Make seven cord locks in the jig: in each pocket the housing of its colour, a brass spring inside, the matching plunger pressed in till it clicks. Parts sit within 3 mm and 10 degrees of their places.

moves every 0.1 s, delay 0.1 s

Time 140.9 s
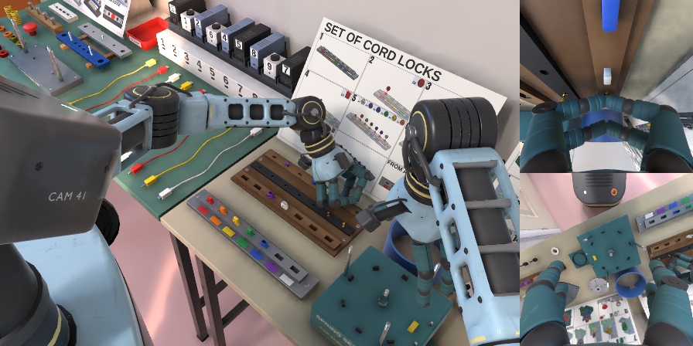C546 R547634339500600500461500592112t519434631i519566631m481566631r481434631e544598265 L545690405546576455570500571000t519506608i519494609m481495608r481506608e451626402

L498497501500501500500t500495497
L498497500
L498498500
L497498501
hold
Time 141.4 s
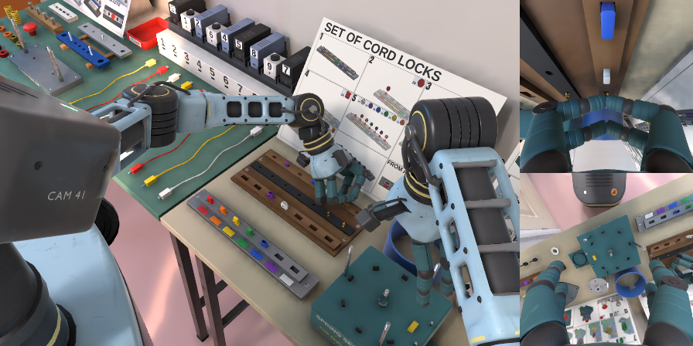C546 R547634339500600500461500592112t519434631i519566631m481566631r481434631e544598265 L544689406546576454571500571000t519505608i519494609m481495608r481506608e451625403

L499498500
L500495498
L500490498
L500483498
L498478497
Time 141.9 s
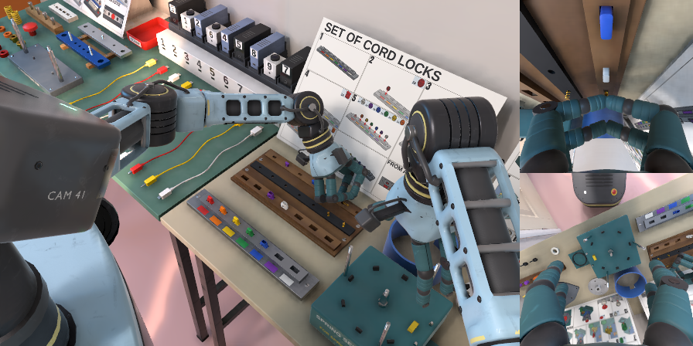C546 R547634339500600500461500592112t519434631i519566631m481566631r481434631e544598265 L544688406546576454571500571000t519505608i519494609m481495608r481506608e451625403

L490481492
L479488485
L467495477
L457498471
L452499467
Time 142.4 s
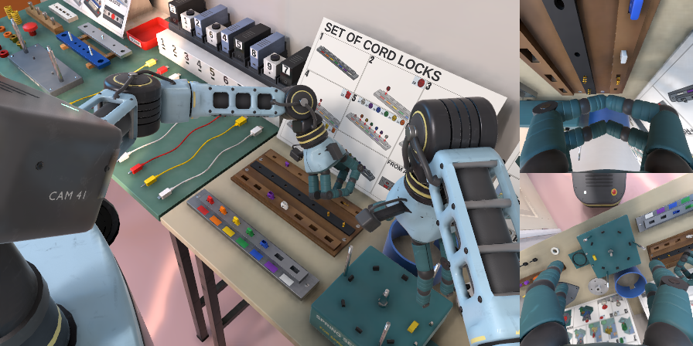C546 R547634339500600500461500592112t519434631i519566631m481566631r481434631e544598265 L539682403546577455570499571000t519505608i519494609m481495608r481506608e442621406

L450499465
L449499464
L449499464
L449499465
L450499465
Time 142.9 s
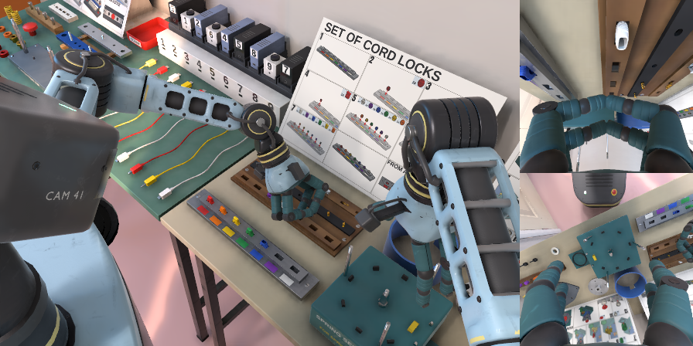C546 R547634339500600500461500592112t519434631i519566631m481566631r481434631e544598265 L518682388546577455570499571000t519505608i519494609m481495608r481506608e420608407

L457500470
L466500476
L478500485
hold
L496499496
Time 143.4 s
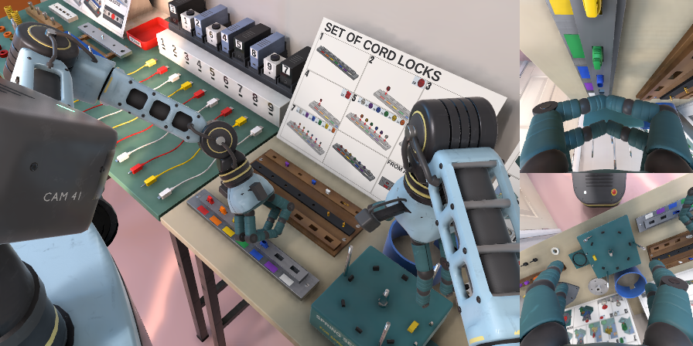C546 R547634339500600500461500592112t519434631i519566631m481566631r481434631e544598265 L503682379546576455570499571000t519505608i519494609m481495608r481506608e413599405

hold
hold
hold
L514501506504500505500t500496497i500507494m500507495r500493495
L529503514509500509500t500501499i500502497m500501498r500498498
L541505521513500513500t500506501i500495500m500495500r500505500
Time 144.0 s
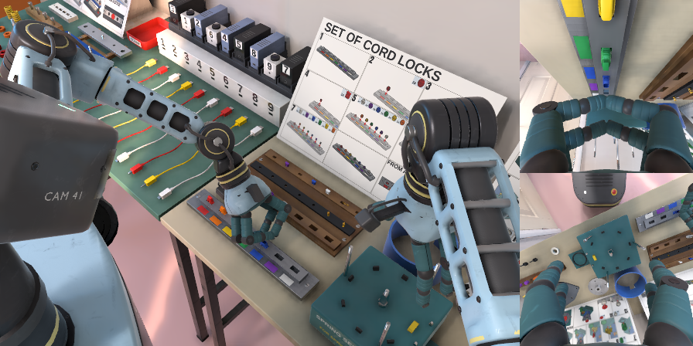C546 R547634339500600500461500592112t519434631i519566631m481566631r481434631e544598265 L504683379544578455571500570000t519505608i519494609m481495608r481506608e416602406

L546505524515499514500t500507501i500493500m500493501r500507501e543541505
L547504525516498514500i500494501e552537503
L547504525517499514500
L547503525517499514500
L546504524516500514500
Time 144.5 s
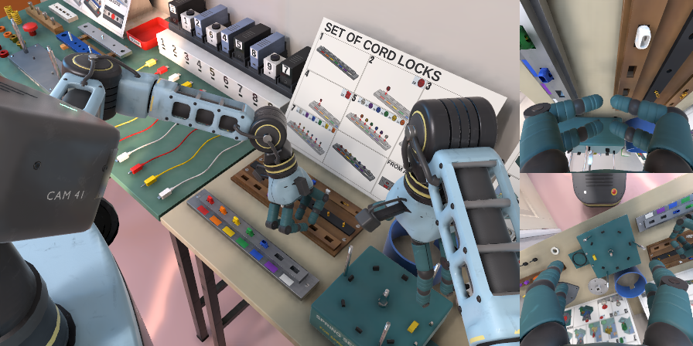C546 R547634339500600500461500592112t519434631i519566631m481566631r481434631e544598265 L520685388529591470571501571008t519512609i519488609m481488609r481512609e431615407

L546504524516499514500
L546504524516499515500
L546504524517500515500
L543503522516500514500
L530501515512500509500
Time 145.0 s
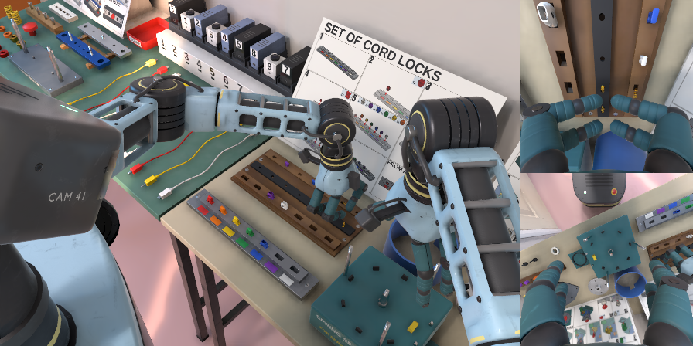C546 R547634339500600500461500592112t519434631i519566631m481566631r481434631e544598265 L539688399509599489570502571009t519512609i519488609m481488609r481513609e458622402

L516499508508500505500
hold
hold
hold
hold
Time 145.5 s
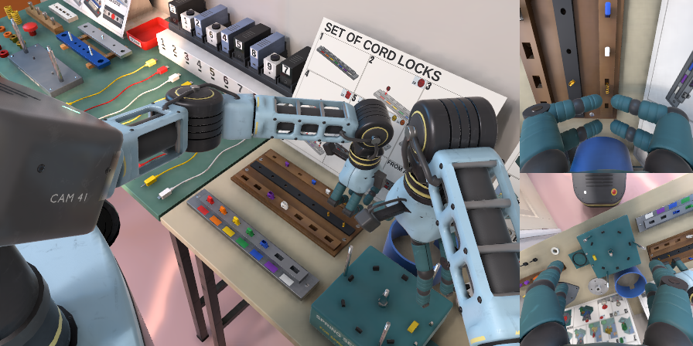C546 R547634339500600500461500592112t519434631i519566631m481566631r481434631e544598265 L546688404500600499571501571009t519512609i519488609m481488609r481513609e471622396

L501506499
L501512498
L501516498
L500514499
L500510499
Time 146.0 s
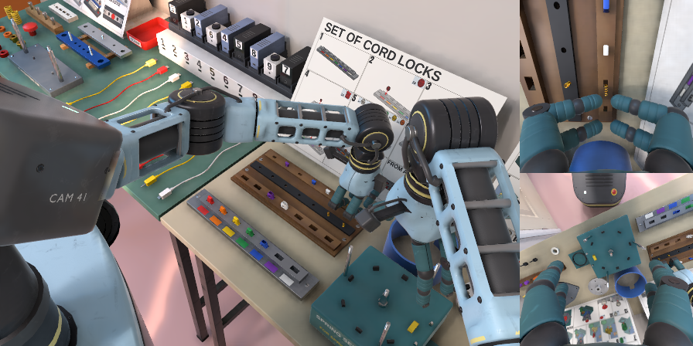C546 R547634339500600500461500592112t519434631i519566631m481566631r481434631e544598265 L547692404500600500570500571009t519512609i519488609m481488609r481513609e472623395

L499507499
hold
hold
hold
Lt500495500i500505500m500505500r500495500
hold
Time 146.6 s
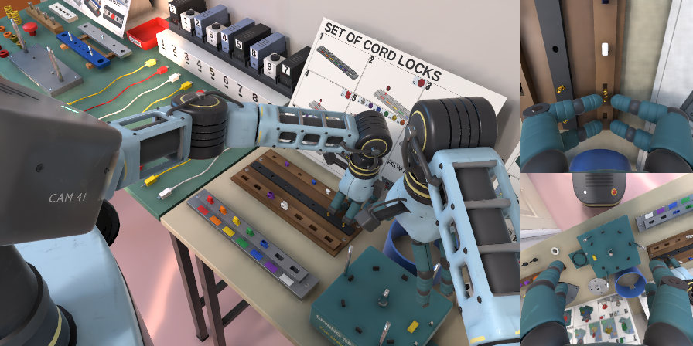C546 R547634339500600500461500592112t519434631i519566631m481566631r481434631e544598265 L547695404500600500571500571008t519512609i519488609m481488609r481513609e472624394

Lt500495500i500505500m500505500r500495500
Lt500495500i500505500m500505500r500500499
Lt500500499i500501499m500501499r500498498
Lt500499498i500503497m500502497r500495496
Lr500495497
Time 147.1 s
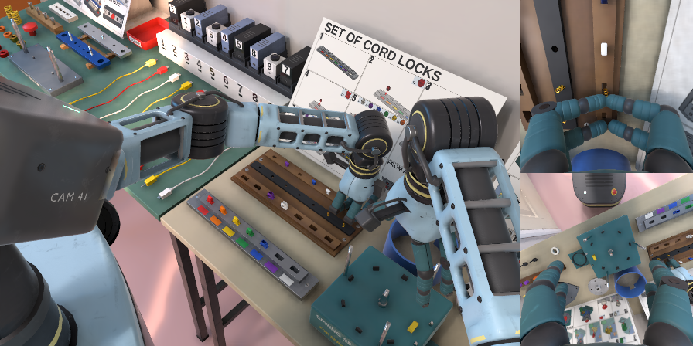C546 R547634339500600500461500592112t519434631i519566631m481566631r481434631e544598265 L547695404500600500570500571000t519506609i519493609m481494609r481510609e472624394

L499500499t500498499i500503498m500503498r500495498
Lr500497499
L499500499
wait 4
L499499499
L499497499
L499494499
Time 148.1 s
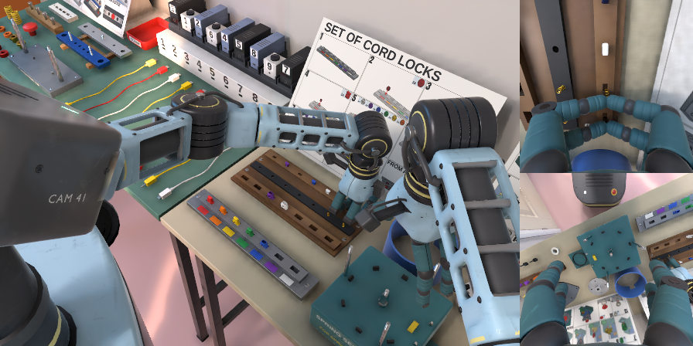C546 R547634339500600500461500592112t519434631i519566631m481566631r481434631e544598265 L547695404500600500571500571000t519506608i519494608m481494608r481507608e472624394

L499490499
L499486499
L499484499
L500486498
L500490498
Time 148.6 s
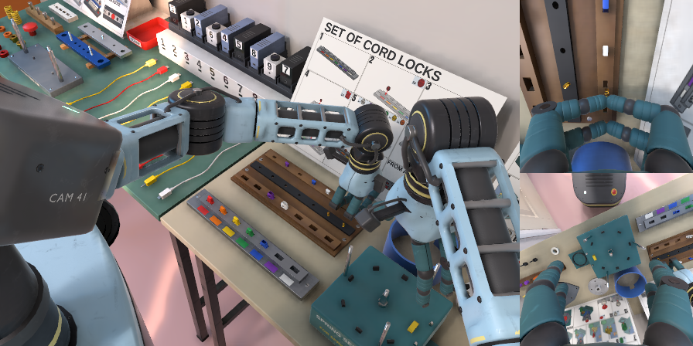C546 R547634339500600500461500592112t519434631i519566631m481566631r481434631e544598265 L547691404500600500571500571000t519506608i519494608m481494608r481507608e471623395

hold
hold
L499498499
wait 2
L493497488t500497498i500504497m500504497r500495497
L487495477i500505497m500505497
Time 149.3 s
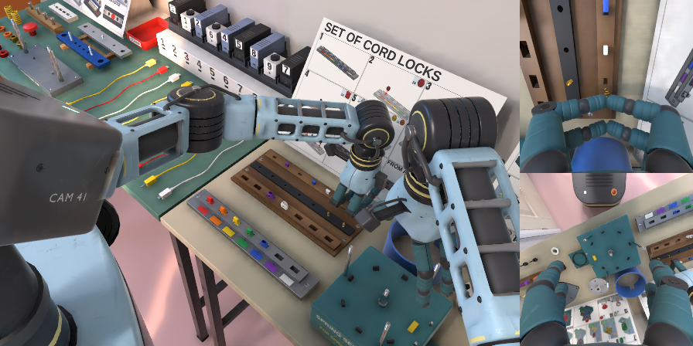C546 R547634339500600500461500592112t519434631i519566631m481566631r481434631e544598265 L547689404500600500571500571000t519506608i519494608m481494608r481507608e471622396

L483493468
L481493465499500499500
L481495464495500495500
L480496464489500491500t500496498
L480497464485500487500
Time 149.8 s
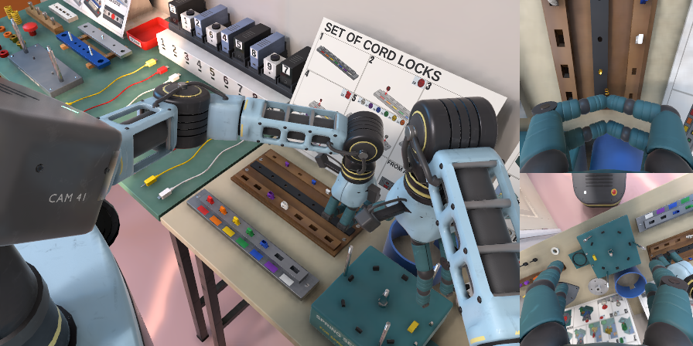C546 R547634339500600500461500592112t519434631i519566631m481566631r481434631e544598265 L541687393502600499571499571000t519506608i519494608m481495608r481506608e464622399

L480497464484500486500
L481497464483500485500
L481498464483500485500
L480498464483500484500
L480498464483500484500
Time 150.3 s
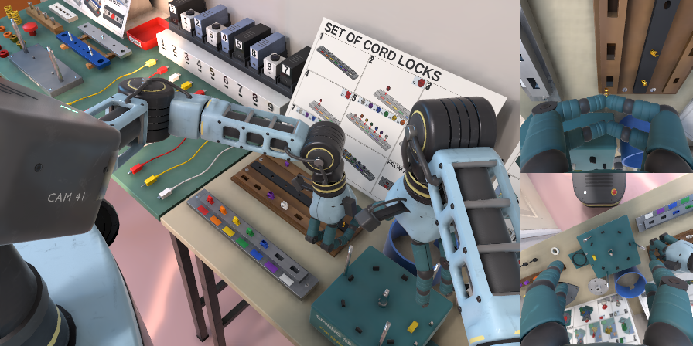C546 R547634339500600500461500592112t519434631i519566631m481566631r481434631e544598265 L534686378522595479570500571000t519506608i519494609m481495608r481506608e448623404

L480498464483501484500
L480498464483501484500
L480498465483500484500
L481498467484500484500
L486498476488500489500
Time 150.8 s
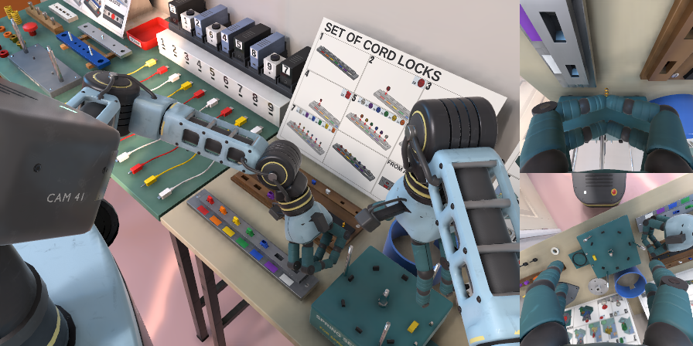C546 R547634339500600500461500592112t519434631i519566631m481566631r481434631e544598265 L526685362543579457571500571000t519506608i519494609m481495608r481506608e430620406

L492498487493500493500
L496499494
Lt500497498
hold
hold
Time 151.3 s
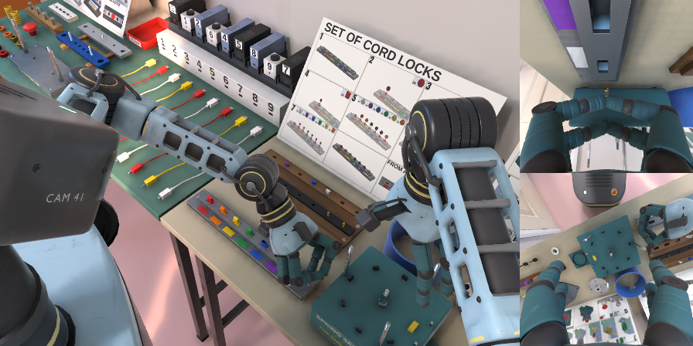C546 R547634339500600500461500592112t519434631i519566631m481566631r481434631e544598265 L524684358550572451571500571000t519506608i519494609m481495608r481506608e428619406

L499503499
L499507499
L499509499
L499508499
L499505499
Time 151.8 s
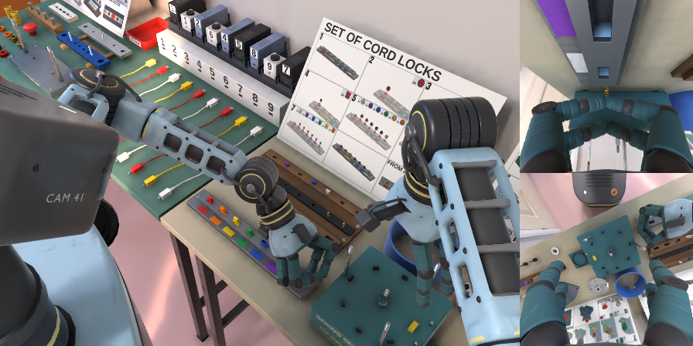C546 R547634339500600500461500592112t519434631i519566631m481566631r481434631e544598265 L524686358549572451571500571000t519506608i519494609m481495608r481506608e428620405

L498503500
L498500501
L497499501i500506496r500495497
L498498501
L497498501i500505497m500504498r500496498
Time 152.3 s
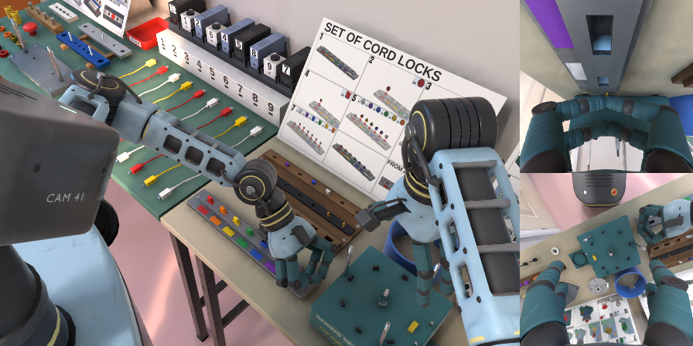C546 R547634339500600500461500592112t519434631i519566631m481566631r481434631e544598265 L523688358550572451571500571000t519506608i519494609m481495608r481506608e427620405

L497498501t500498498i500504497
L497498501t500497498i500505496
L497498501m500505497r500495497
L497498501t500496498i500506496m500505496r500494496
hold
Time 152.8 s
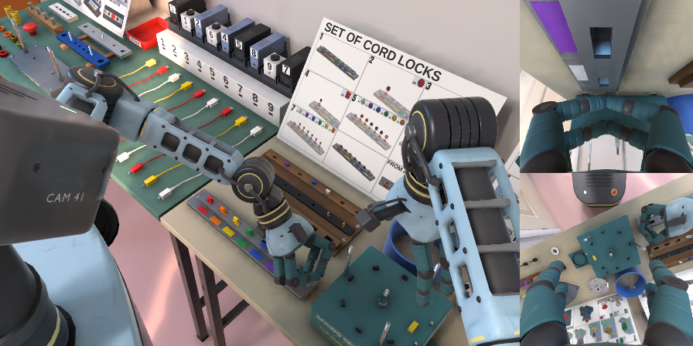C546 R547634339500600500461500592112t519434631i519566631m481566631r481434631e544598265 L522687359550572451571500571000t519506608i519494609m481495608r481506608e427619405

hold
hold
L499494499m500506496
L499488498501500501500
L497485497504500504500
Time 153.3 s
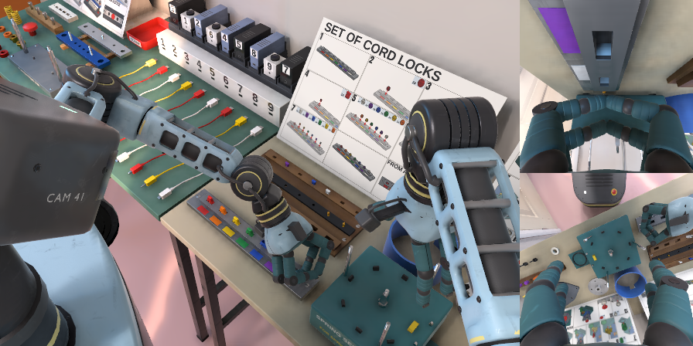C546 R547634339500600500461500592112t519434631i519566631m481566631r481434631e544598265 L522686359549572451571500571000t519505609i519494609m481495608r481506608e426619406

L496485497508500508500
L495485496511500511500
L495486496512500513500
L494486497513500513500
L494487497513500512500
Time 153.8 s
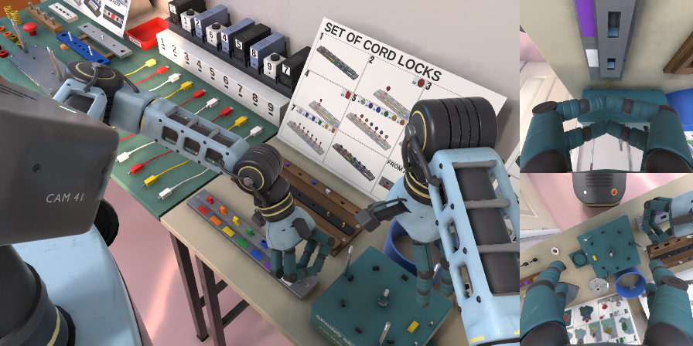C546 R547634339500600500461500592112t519434631i519566631m481566631r481434631e544598265 L520681359540583460571500571000t519505609i519494609m481495608r481506608e428617406

L496490498510500509500
hold
hold
hold
hold
